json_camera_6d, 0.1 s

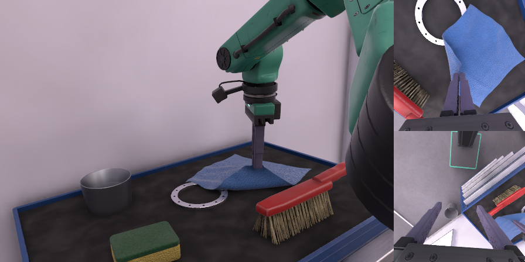R 422 -93 400, 6 96 27, -98 0 21, 80. L 130 66 685, 4 94 35, -8 -35 93, 2. Camera 1273, -6 -96 -27
{"right": {"position": [0.422, -0.093, 0.400], "rotation": [-0.198, 0.275, -0.941, -0.978, 0.000, 0.206], "gripper": 0.080}, "left": {"position": [0.130, 0.066, 0.685], "rotation": [-0.996, 0.064, -0.066, -0.085, -0.345, 0.935], "gripper": 0.002}}

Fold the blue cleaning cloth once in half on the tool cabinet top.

{"right": {"position": [0.422, -0.093, 0.402], "rotation": [-0.199, 0.275, -0.941, -0.978, 0.000, 0.207], "gripper": 0.080}, "left": {"position": [0.131, 0.051, 0.726], "rotation": [-0.999, 0.033, 0.000, -0.013, -0.413, 0.911], "gripper": 0.003}}
